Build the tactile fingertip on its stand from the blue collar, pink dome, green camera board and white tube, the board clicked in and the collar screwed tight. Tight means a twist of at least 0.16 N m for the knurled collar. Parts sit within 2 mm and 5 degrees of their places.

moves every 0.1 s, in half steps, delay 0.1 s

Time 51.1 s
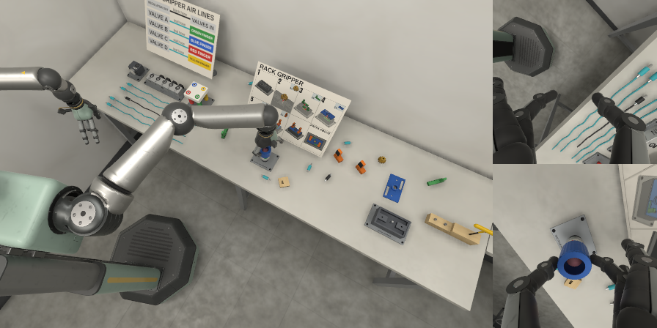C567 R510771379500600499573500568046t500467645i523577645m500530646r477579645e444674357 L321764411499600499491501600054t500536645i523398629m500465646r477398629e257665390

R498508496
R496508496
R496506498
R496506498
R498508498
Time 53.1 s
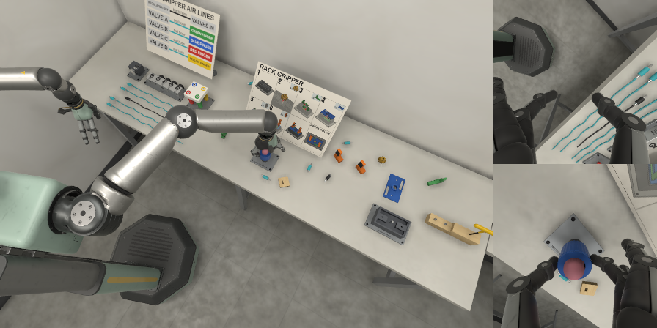C567 R511778379500600499595500531045t500467645i523577645m500530646r477579645e446677355 L321765411499600499491501600054t500536645i523398629m500465646r477398629e257665390

R500500496500616500500e517474483
R500500494500618500500
R498500494500616500500
R498500494500616500500e509492491
R499500492500616500500e500504500
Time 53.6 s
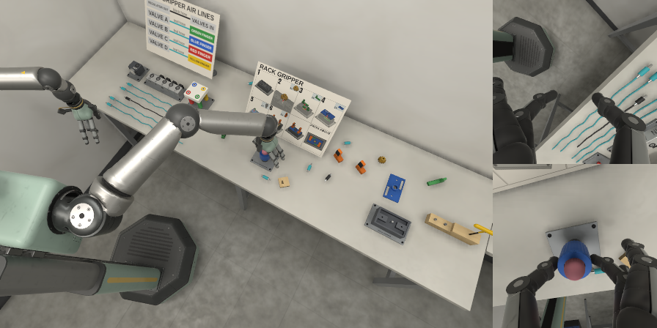C567 R511778378499600500572500431045t500467645i523577645m500530646r477579645e449669351 L321765411499600499491501600054t500536645i523398629m500465646r477398629e257665390

R497500492500616500500e500508502
R496500494500616500500e504504498
R496500494500616500500e502500498
R494500494500614500500e500500500
R494500494500616500500e502498498
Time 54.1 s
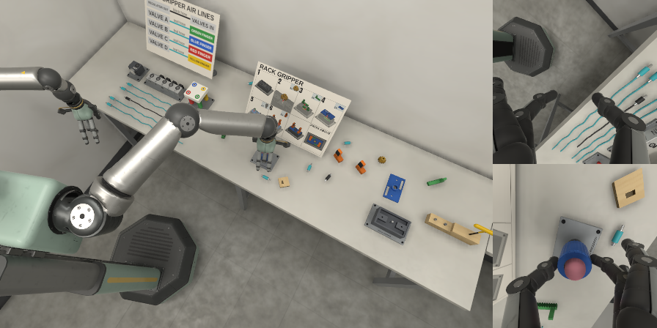C567 R511778378500600500474500404045t500467645i523577645m500530646r477579645e449668351 L321764411499600499491501600054t500536645i523398629m500465646r477398629e257665390

R494500494500618500500e502498498
R494500494500616500500e502498498
R494500496500616500500e502498498
R494500496500616500500e502500498
R494500498500614500500e500502500
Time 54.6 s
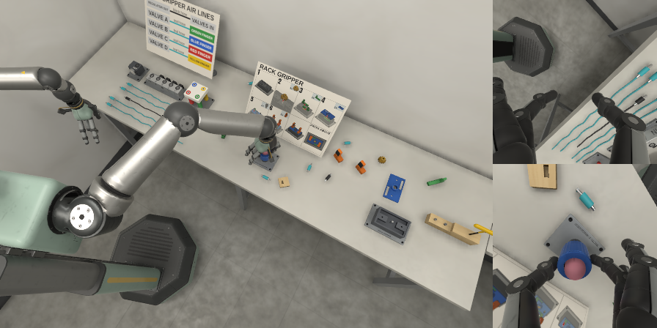C567 R511778377500600500402500478045t500467645i523577645m500530646r477579645e449666350 L321764411499600499491501600054t500536645i523398629m500465646r477398629e257665390

R494500498500616500500e502500498
R494500498500616500500e502504500
R494500498500616500500e502504500
R496500500500612500500e500508502
R496498498502590500500e500512504
